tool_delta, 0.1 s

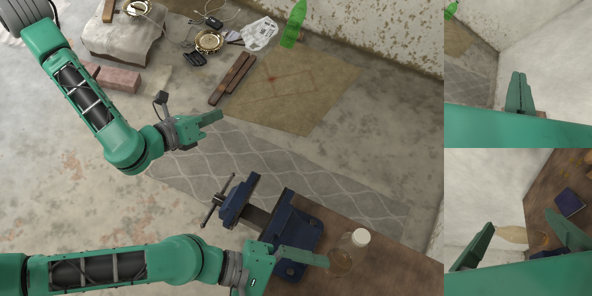R 166 792 160, 96 22 -15, -26 77 -58, 104. L 5 800 551, 79 23 56, 55 -68 -49, 0. Base. Camera 986, 0 87 50, 100 0 0

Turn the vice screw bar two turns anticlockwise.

R490499497518490477500 L478495494480497517500 B500500500
